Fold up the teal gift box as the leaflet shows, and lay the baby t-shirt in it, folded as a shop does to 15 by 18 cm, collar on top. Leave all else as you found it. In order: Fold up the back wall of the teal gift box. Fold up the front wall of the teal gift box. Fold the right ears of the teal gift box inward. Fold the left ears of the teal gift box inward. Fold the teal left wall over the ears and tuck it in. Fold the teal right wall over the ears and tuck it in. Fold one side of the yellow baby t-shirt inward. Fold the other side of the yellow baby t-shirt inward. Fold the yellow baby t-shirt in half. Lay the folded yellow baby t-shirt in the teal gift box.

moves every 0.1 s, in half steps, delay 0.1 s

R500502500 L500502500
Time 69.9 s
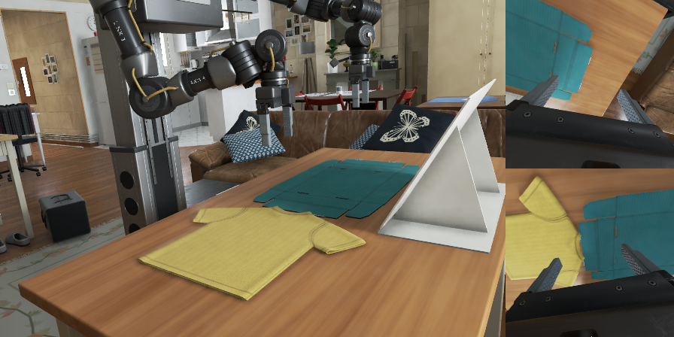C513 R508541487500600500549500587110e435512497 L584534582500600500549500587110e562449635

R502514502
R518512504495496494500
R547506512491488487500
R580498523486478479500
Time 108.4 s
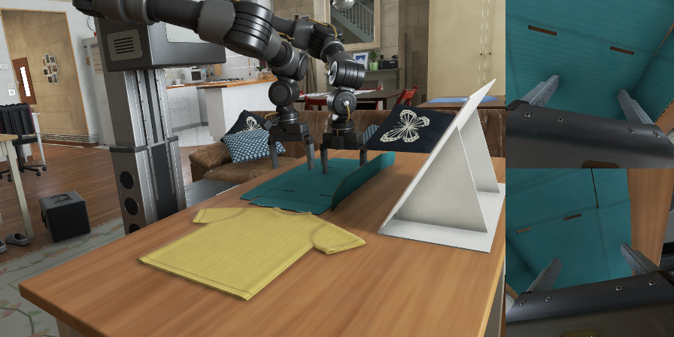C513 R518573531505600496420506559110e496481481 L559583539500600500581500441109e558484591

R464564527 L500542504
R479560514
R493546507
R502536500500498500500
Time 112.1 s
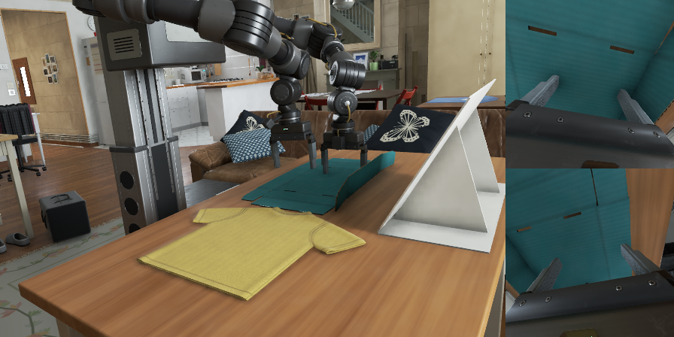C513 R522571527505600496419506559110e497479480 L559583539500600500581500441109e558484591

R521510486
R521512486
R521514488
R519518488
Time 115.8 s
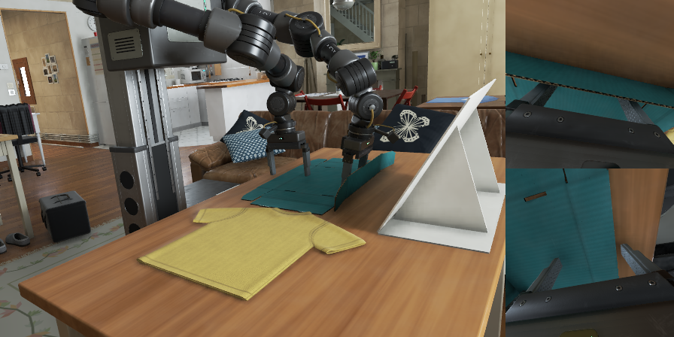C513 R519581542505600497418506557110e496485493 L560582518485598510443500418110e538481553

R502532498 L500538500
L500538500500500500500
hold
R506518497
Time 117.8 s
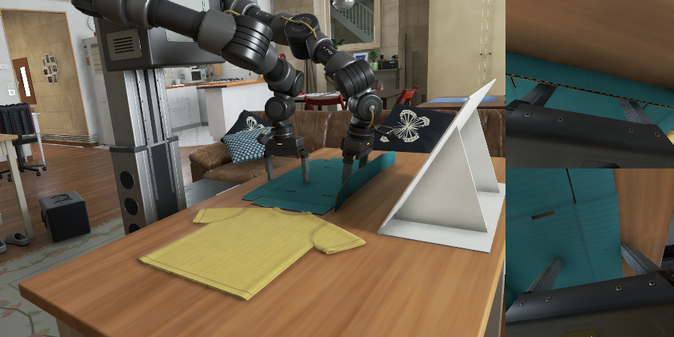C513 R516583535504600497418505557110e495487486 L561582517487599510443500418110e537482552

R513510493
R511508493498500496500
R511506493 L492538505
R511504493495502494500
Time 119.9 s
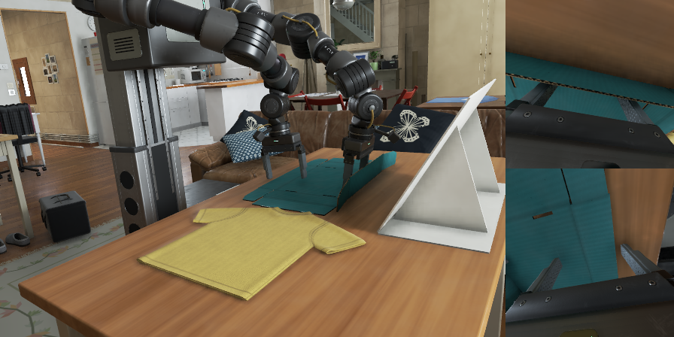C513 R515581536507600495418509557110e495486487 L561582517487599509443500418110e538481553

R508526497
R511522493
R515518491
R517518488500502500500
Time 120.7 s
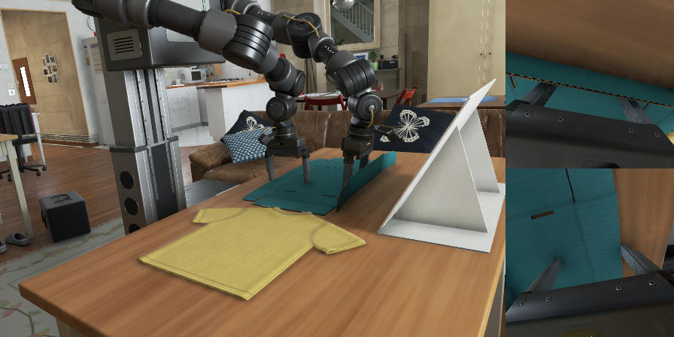C513 R517583534503600498418504557110e495486487 L561582517488599508443500418110e538481553

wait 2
R513516493
R515514491
R517514490
R517514488
R517512488
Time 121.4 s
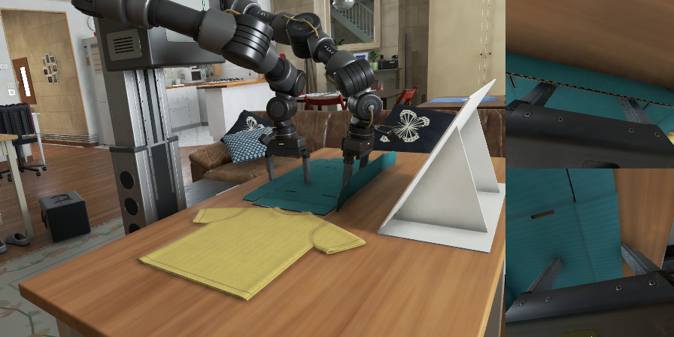C513 R517583534503600498418504557110e495486486 L561582517488599508443500418110e538481553

hold
R517510488
R517508488
R517506488
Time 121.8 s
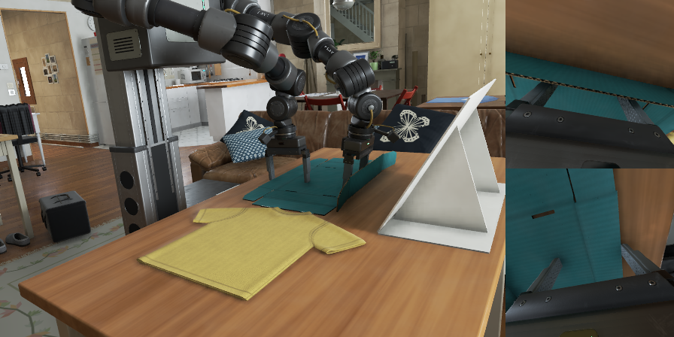C513 R517582534503600498418504557110e495486486 L561582517488599508443500418110e538481553

R517504486
R519504486
R519502486
R521500486
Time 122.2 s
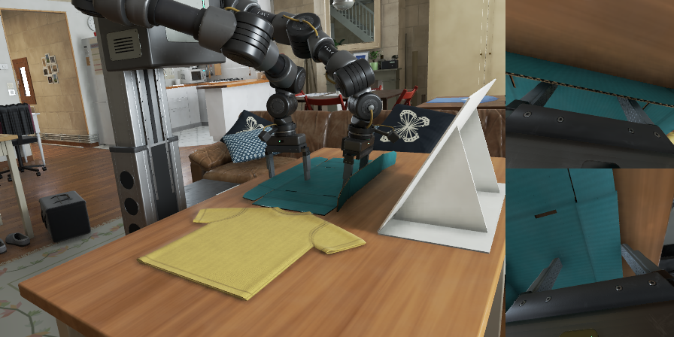C513 R517580534503600498418503557110e496485485 L561582517488599508443500418110e538481553

R523502486
R523506486
hold
hold
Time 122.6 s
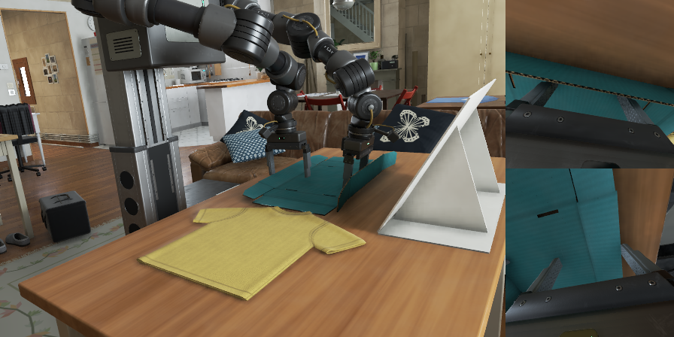C513 R517578534502600498418503557110e496484485 L561582517488599508443500418110e538481553

L485546511
hold
L485546513502500504500
L485548513500500500500
R521512488 L487546513498502498500e519514526
R521510488495502494500 L487546513498502496500
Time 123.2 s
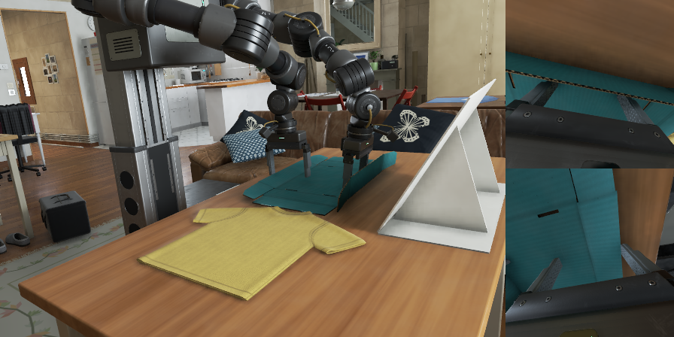C513 R517578534502600498418503557110e496483485 L561582517491599506443500418110e542480557

R523510486495502492500 L487548511498500496500
R523508486495502490500 L487548511498500496500
R523506484493502491500 L487548511498500496500
R525504484493502491500 L485548513498500496500
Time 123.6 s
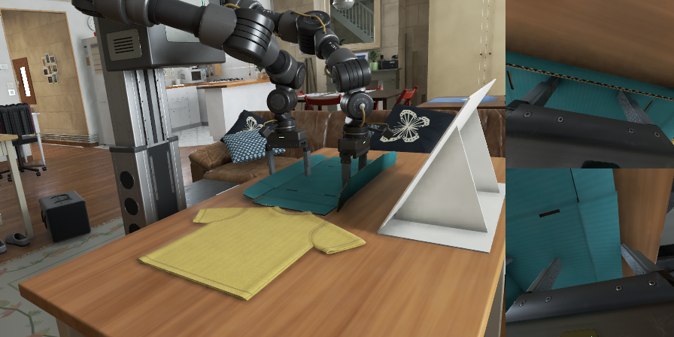C513 R518577534504600497418505557110e496483485 L561583517498600502443500418110e547478563

R523506486493502491500 L485548513500500498500
hold
R509516493 L487548511
hold
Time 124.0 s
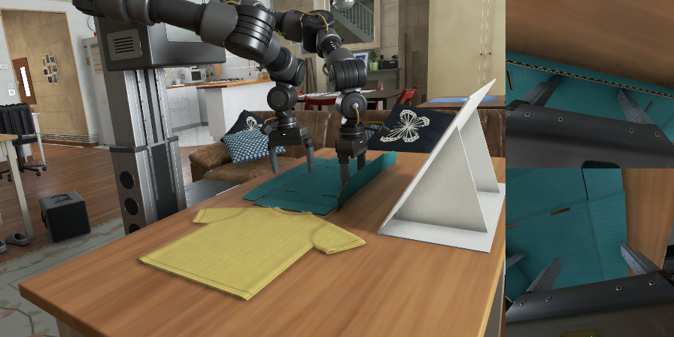C513 R521576532508599494419510557110e497481485 L561583517501600499443500418110e549478565

L487548511502502504500
hold
hold
R485516511497498494500
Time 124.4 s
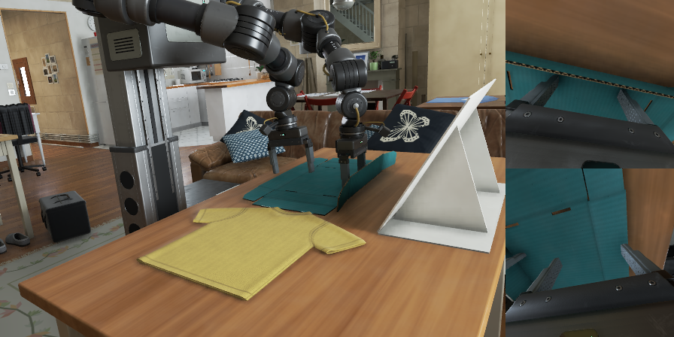C513 R520576532509599494419511557110e497481485 L561583517501600499443500418110e549478565

R470518521493498489500
R472528523491500487500
R489536513493500491500
R500538502495500494500
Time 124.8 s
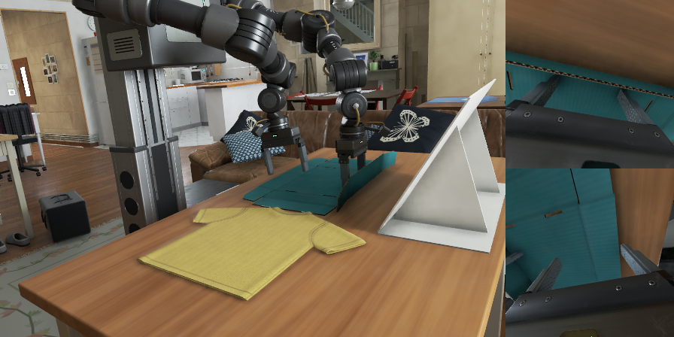C513 R516577535516598489419519556110e496484489 L561583517501600499443500418110e549478565

R506534497e499504508
R509526493
R513518491
R515516491
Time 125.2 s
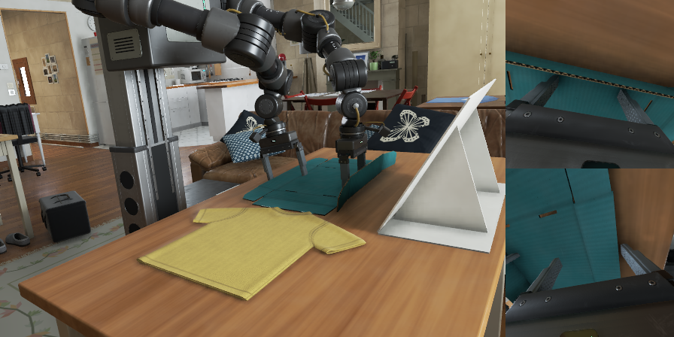C513 R516580535517598488420521556110e496485490 L561583517501600499443500418110e549478565

R515516491
R515514493
R515512491
R515508491495502494500
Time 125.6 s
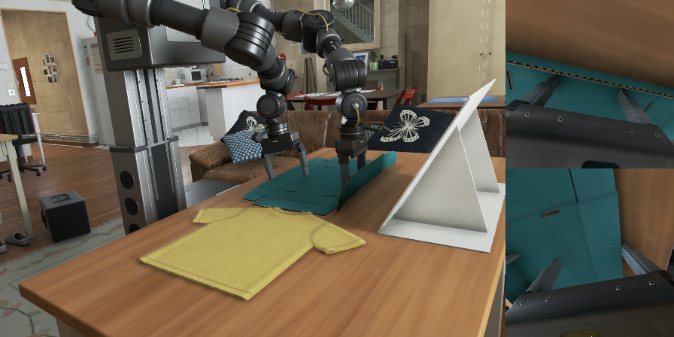C513 R517580534516598489419520555110e496485489 L561583517502600499443500418110e549478565

R515504491493502491500
R515500491493500489500
R515498491493500489500
R517496490491502487500
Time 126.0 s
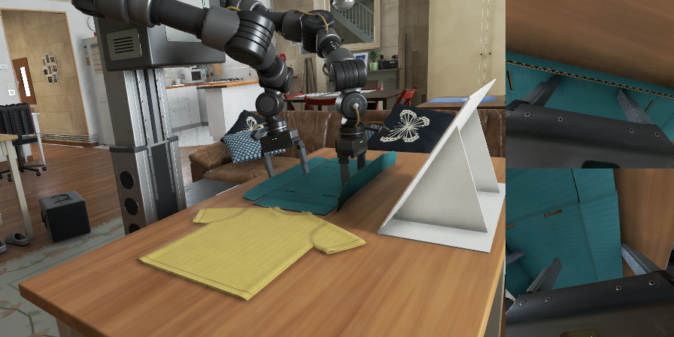C513 R517577534520597487420524555110e497483490 L561583517502600499443500418110e549478565

R517494488491502485500
R519490488488502483500
R521490488490500483500
R525492486491500487500
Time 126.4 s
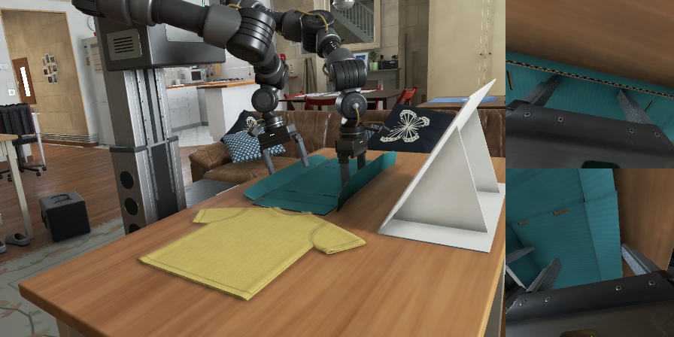C513 R518573534527594481422533554110e498481493 L561583517502600499443500418110e549478565

R525496486493502489500
R523504486
hold
hold
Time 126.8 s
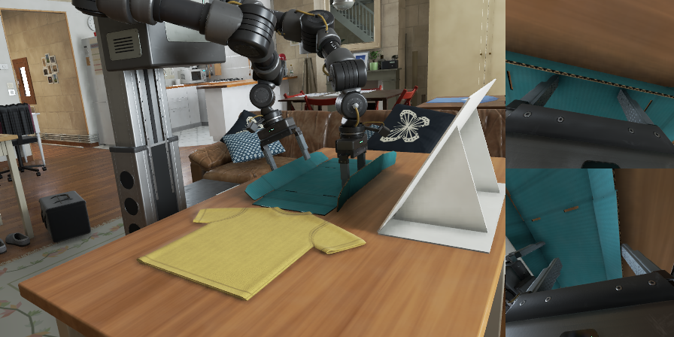C513 R519570533531593479424538553110e499480494 L561583517502600499443500418110e549478565

hold
hold
R519510488
R525504484
R528500481
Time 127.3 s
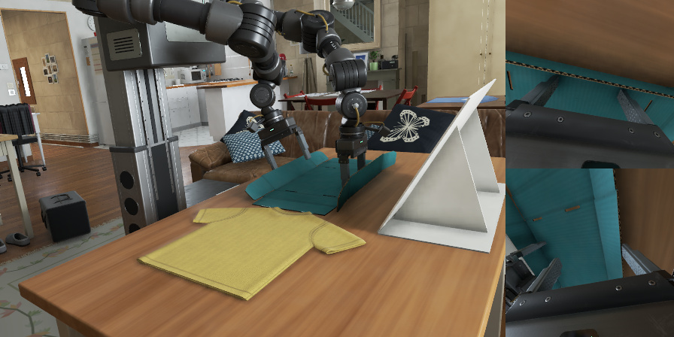C513 R520569532531592479424538553110e499479493 L561583517502600499443500418110e549478565

R528502479
R530504479498500498500
R532506477
R532508477
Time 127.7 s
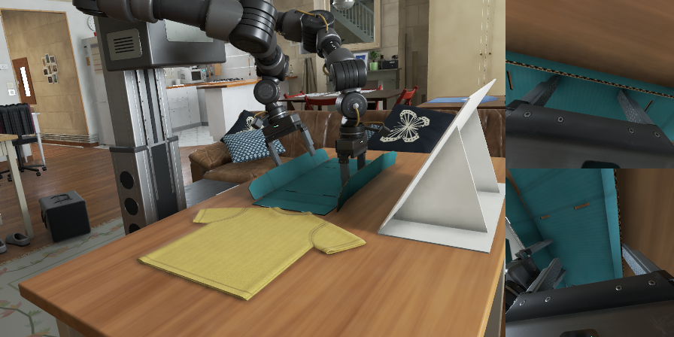C513 R524567529532592478424538553110e499476491 L561583517501600499443500418110e549478565

R532510477
R532516477
R532520477
R532526477
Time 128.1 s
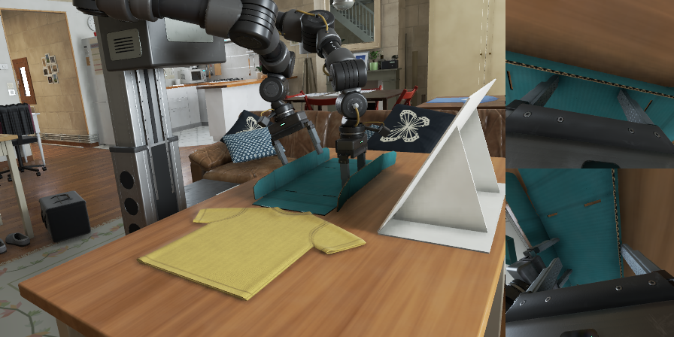C513 R528566527532592478424538553110e500475489 L561583517501600499443500418110e549478565

R530530477e500500496
R526532481e500500498
R525532484
R521534486
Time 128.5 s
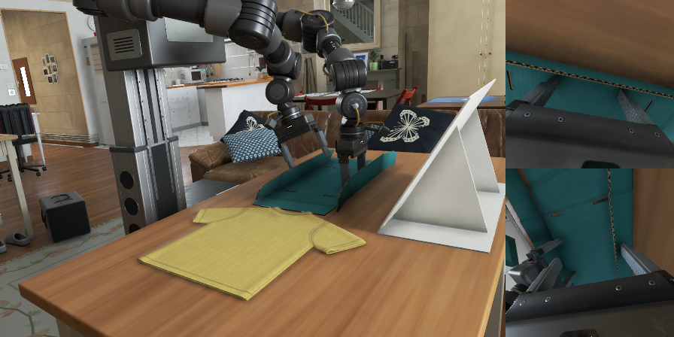C513 R533568523532592478424538553110e499475487 L561583517501600499443500418110e549478565

R519536486
R517538488
R515538489
R513536489
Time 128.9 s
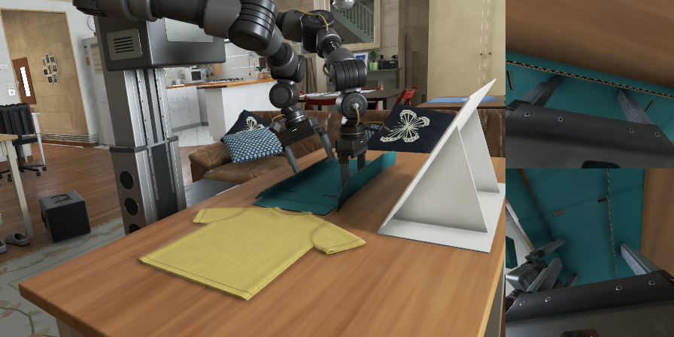C513 R535570522531593479424538553110e499476487 L561583517502600499443500418110e549478565

hold
hold
hold
hold
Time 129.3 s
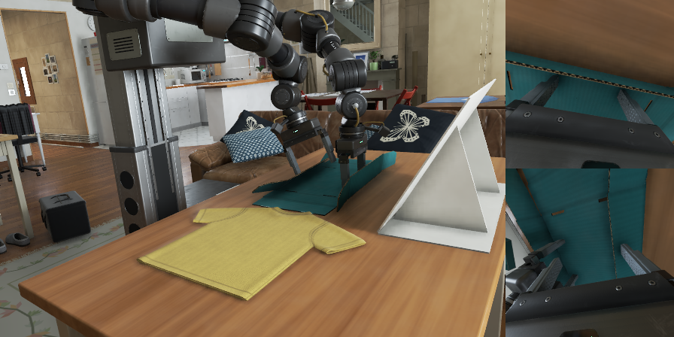C513 R535571522530593479423537553110e499476486 L561583517502600499443500418110e549478565

hold
hold
hold
hold
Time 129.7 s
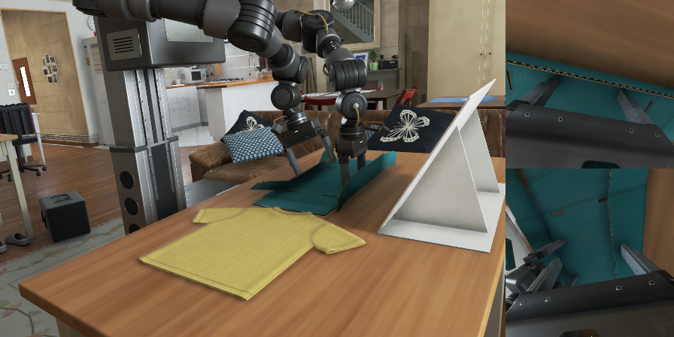C513 R535571521531593479424537553110e499477486 L561583517502600499443500418110e549478565

R507528493
hold
hold
hold
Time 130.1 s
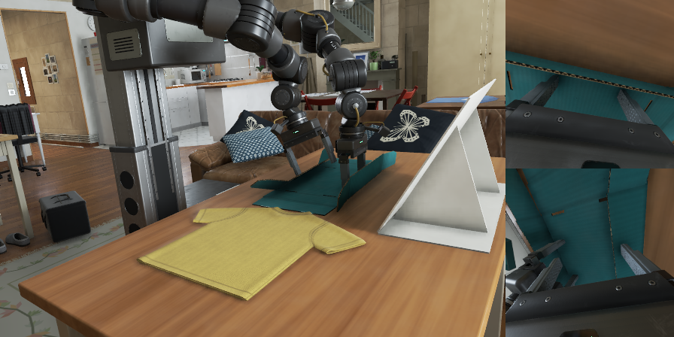C513 R535571521531593479424537553110e499477487 L561583517502600499443500418110e549478565

hold
hold
hold
hold
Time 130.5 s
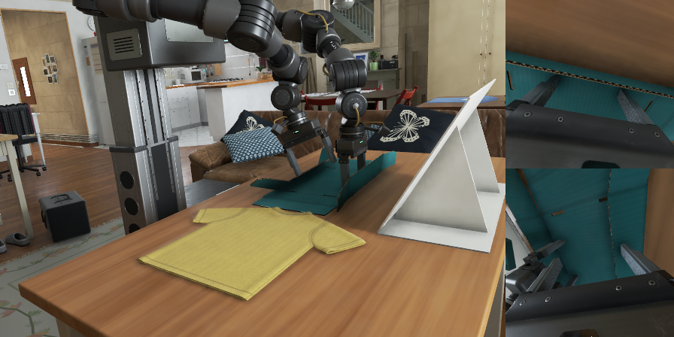C513 R536571521531593479424538553110e499477487 L561583517502600499443500418110e549478565

hold
hold
hold
hold
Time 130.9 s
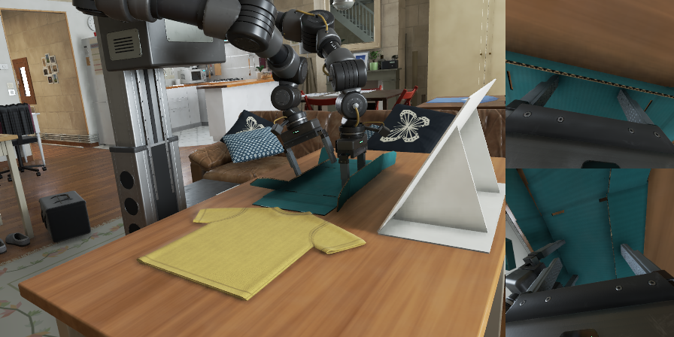C513 R536571521531593479424538553110e499477487 L561583517502600499443500418110e549478565

hold
hold
hold
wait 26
R500514500498500498500
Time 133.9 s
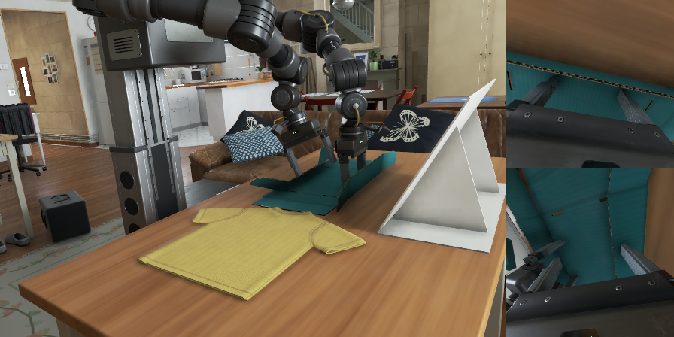C513 R536571521531593479424538553110e499477487 L561583517501600499443500418110e549478565

R492502505500500500500
R485496509502500504500
R479498512505500508500
R477504514507500511500
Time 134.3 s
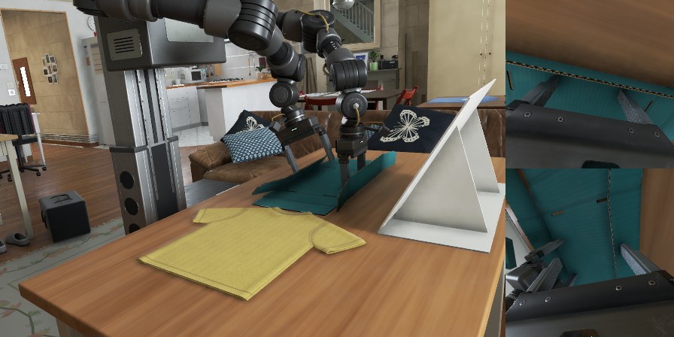C513 R533569523529593480423535553110e499475486 L561583517501600499443500418110e549478565

R473510515509500515500
R459518514512500517500
R442526507512500521500
R432538480514500523500e483516445
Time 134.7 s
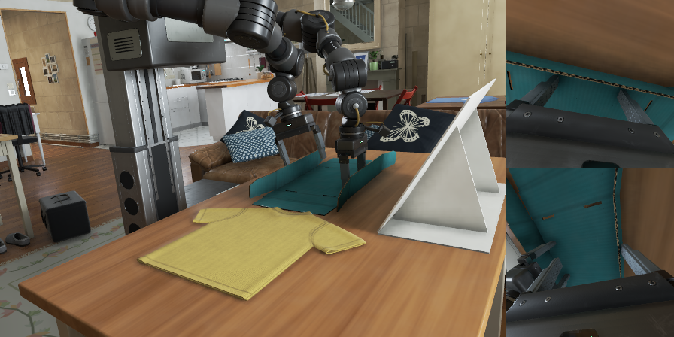C513 R526568526520597487420524555110e498476482 L561583517501600499443500418110e549478565

R433548450516500525500e472520418
R437554426516500525500e462520399
R444554417516500523500
R448544418509500515500
